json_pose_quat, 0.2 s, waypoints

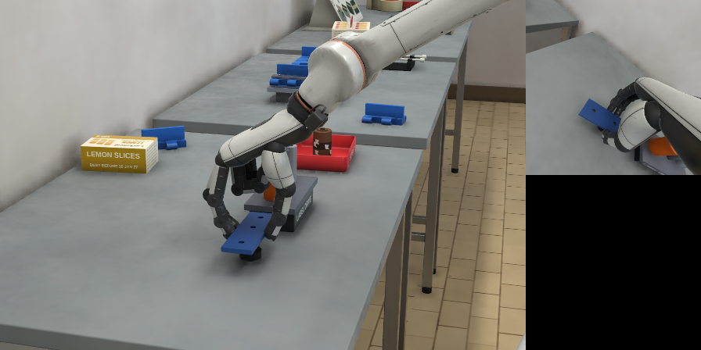R 605 113 907, 1 0 -100, 98 20 1, 43, tips 21 35 176, 34 99 178, 9 99 177, -14 57 89, -30 57 80. Base. Camera -4 1235 1404, 44 -84 -31, -89 -46 0
{"arm": {"position": [0.605, 0.113, 0.907], "rotation": [0.002, 0.632, 0.775, 0.004], "gripper": 0.043, "thumb": [0.021, 0.035, 0.176], "index": [0.034, 0.099, 0.178], "middle": [0.009, 0.099, 0.177], "ring": [-0.014, 0.057, 0.089], "little": [-0.030, 0.057, 0.080]}, "base": [0.000, 0.000, 0.000]}

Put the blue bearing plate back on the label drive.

{"arm": {"position": [0.607, 0.104, 0.956], "rotation": [0.001, 0.632, 0.775, 0.008], "gripper": 0.028, "thumb": [0.023, 0.052, 0.172], "index": [0.033, 0.088, 0.176], "middle": [0.009, 0.090, 0.175], "ring": [-0.014, 0.058, 0.085], "little": [-0.029, 0.058, 0.077]}}
